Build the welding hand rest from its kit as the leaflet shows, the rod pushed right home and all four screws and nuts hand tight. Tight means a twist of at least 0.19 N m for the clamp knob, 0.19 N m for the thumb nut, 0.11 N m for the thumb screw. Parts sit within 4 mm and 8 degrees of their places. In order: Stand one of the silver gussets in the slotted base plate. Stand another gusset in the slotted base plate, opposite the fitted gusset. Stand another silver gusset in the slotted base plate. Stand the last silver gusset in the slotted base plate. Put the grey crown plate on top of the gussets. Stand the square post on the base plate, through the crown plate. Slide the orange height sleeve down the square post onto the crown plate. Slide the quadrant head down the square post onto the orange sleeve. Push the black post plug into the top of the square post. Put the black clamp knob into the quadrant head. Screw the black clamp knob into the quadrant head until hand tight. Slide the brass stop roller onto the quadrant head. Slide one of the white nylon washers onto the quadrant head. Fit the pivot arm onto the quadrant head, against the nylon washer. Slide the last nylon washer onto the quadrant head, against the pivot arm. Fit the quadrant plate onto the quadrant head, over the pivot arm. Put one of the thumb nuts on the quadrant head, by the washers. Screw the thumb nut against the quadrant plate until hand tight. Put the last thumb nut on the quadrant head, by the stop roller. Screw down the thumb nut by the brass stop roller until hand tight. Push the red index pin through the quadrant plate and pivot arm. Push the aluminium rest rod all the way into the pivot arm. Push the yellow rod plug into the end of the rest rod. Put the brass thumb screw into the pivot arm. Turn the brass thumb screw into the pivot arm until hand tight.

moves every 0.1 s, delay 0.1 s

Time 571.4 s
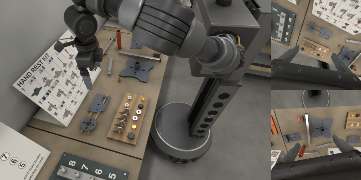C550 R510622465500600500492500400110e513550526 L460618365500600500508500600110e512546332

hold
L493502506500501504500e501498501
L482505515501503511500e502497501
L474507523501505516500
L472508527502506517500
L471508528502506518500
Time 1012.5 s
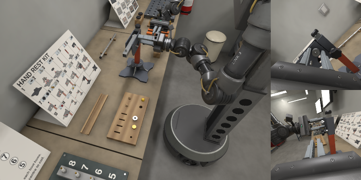C550 R525636467467500405405499533010e593594560 L503626442405500533519583553033e583634361

L501500500553500482500
L501500500553500482500e509502501
L501500500553500481500
L500500499552500482500
L500500499552500482500
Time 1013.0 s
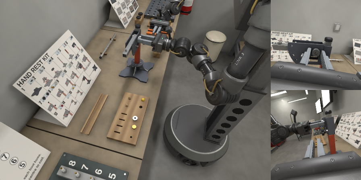C550 R525636467467500405405499533010e593594561 L503626442405500532532503595033e587635362

L500500500552500482500e509501503
L500500500552500481500
L500500500553500481500
L500500500552500482500e510501504
L501500500553500482500
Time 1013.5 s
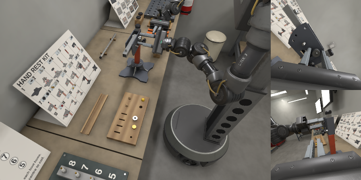C550 R525636467467500405405499533010e593594561 L503626442405501532520422559033e593636364

L500500500552500482500
L500499500553500482500e510501505
L501500500553500481500
L500500499553499481500
L500500500552500482500e510500505
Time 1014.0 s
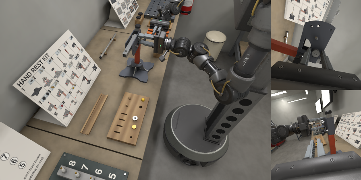C550 R525636467467500405405499533010e593594561 L503626442405500533491403475033e598636366

L500500500553499482500
L501500500549500483500
L501500500533500488500
L500500499515500495500
hold
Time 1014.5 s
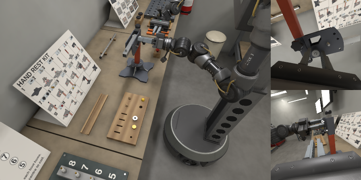C550 R525636467467500405405499533010e593594561 L503626442405501533471455416033e604636369

hold
hold
L500499500500500500492
hold
L501500500500500500492
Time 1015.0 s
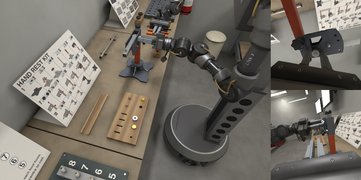C550 R525636467467500405405499533010e593594561 L503626442405501533470458414026e604636369

L500500500500500500492
hold
hold
L500500499500500500492
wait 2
L500500499486500505500e494500497
L500500500472500510500
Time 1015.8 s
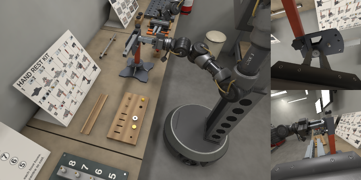C550 R525636467467500405405499533010e593594561 L503626442405501533470457415024e604636369

L500500500464500513500
L500500500466500512500
L500499500477500508500
hold
hold
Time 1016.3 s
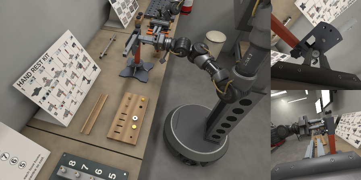C550 R525636467467500405405499533010e593594561 L503626442405500532481419445022e601636367

L500500500499500500500
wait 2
L500500500486500505500e494500496
L500500500472500510500
L500500500464501512500
L500500500465501512500
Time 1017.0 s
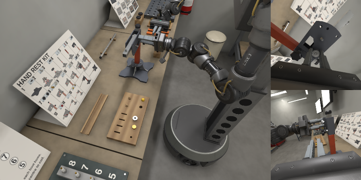C550 R525636467467500405405499533010e593594561 L503626442405500532486409460022e599636366

L500500500476500508500
hold
hold
hold
L500500500486500505500
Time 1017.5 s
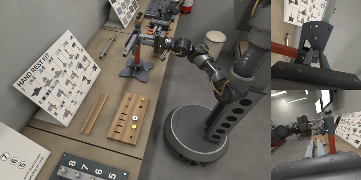C550 R525636467467500405405499533010e593594561 L503626442405501532496400491022e597636366

L500500500472500510500e491499495
L500501500463501513500
L500501500465501512500
L500501500476500508500
hold
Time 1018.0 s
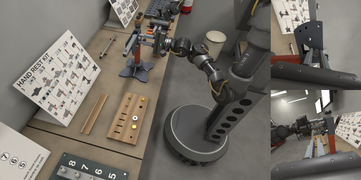C550 R525636467467500405405499533010e593594560 L503626442405500532510405531022e594636364

hold
hold
L500501500485500505500
L500501500472500509500
L500501499464500512500
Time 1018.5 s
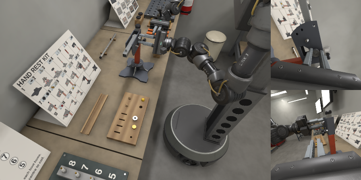C550 R525636467467500405405499533010e593594560 L503626442405500532515411544023e594636364

L499501499465500512500e490499495
L499501499476500508500
L499501499489500503500
hold
hold
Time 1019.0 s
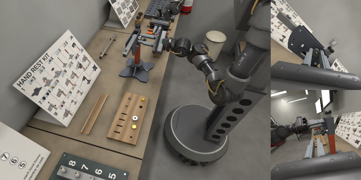C550 R526636467467500405405499533010e593594561 L503626442405500532526443577023e591635363

L499501499487500505500
L499501498473500509500
L499501498465500512500
L499500498466500512500
L500501499476500508500
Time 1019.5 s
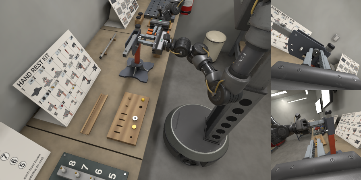C550 R526636467467500405405499533010e593594561 L503626442406500533531469590023e589635362

hold
L499500499497499501500
hold
hold
L499500498486500505500
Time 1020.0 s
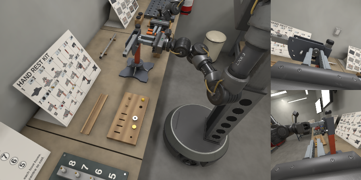C550 R526636467467500405405499533010e593594561 L503626442405500533532491594024e589635362

L499500498473500510500e492499497
L499501498464500513500
L499500499465500512500
L499500499477499508500
L499499499490499504500
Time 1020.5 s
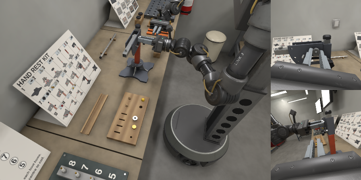C550 R525636467467500405405499533010e593594561 L503626442406500533531534589023e586635361

hold
hold
L500499499481500507500
L500499499463500513500e490497497
L500500499452500517500
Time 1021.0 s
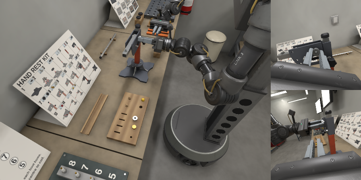C550 R525636467467500405405499533010e593594561 L503626442405500532528548583023e585635361

L499500499454500516500
L499500499468500511500
hold
hold
L500500500500500500500
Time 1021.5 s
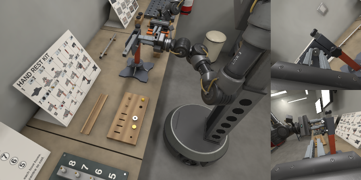C550 R525636467467500405405499533010e593594560 L503626441405500533514591540023e582634360

hold
L500500500490500503500
L500500500473500509500
L500500500458500515500e490498499
L500500500451500517500
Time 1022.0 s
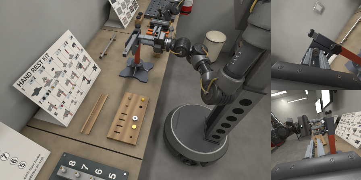C550 R525636467467500405405499533010e593594560 L503626441405501532507598520023e581634360

L500500501460500514500
L500501501477500508500
hold
hold
hold
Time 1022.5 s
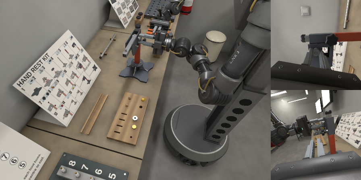C550 R526636467467500405405499533010e593594560 L503626441405500532491596475023e578633360

hold
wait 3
L500501500483500505500
L500501500464500512500
L500501500453500516500e490498499
L500501500454500516500
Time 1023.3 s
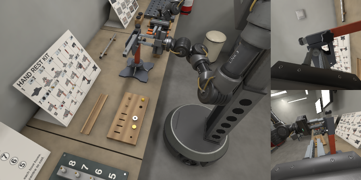C550 R525636467467500405405499533010e593594560 L503626441405500532482584448023e578633360

L500502500468500511500
L499501499485500505500
L499501499
hold
hold
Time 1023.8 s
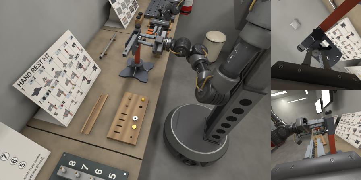C550 R526636467467500405405499533010e593594561 L503626442405500533473558423024e575632359

hold
L499501499500500499514
L500501499500500499510
hold
L500500500500500500500
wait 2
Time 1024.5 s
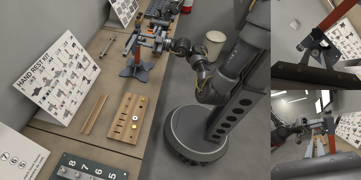C550 R525636467467500405405499533010e593594561 L503626441405501533474557423034e575632359

hold
L500500500515500495500
L500500500531500489500
L500500500540500486500
L501500500541500486500e506501501
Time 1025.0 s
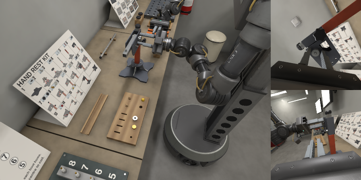C550 R525636467467500405405499533010e593594561 L503626442406500533478572434034e576633359

L501500500541500486500
L500500499538500486500
L499500499526500491500
L500500500
hold
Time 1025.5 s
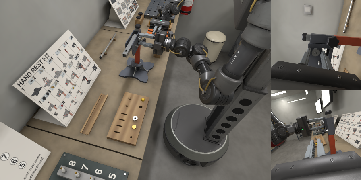C550 R525636467467500405405499533010e593594561 L503626441406500533497599490034e579633359

hold
L500500500500500500474
hold
hold
hold
hold
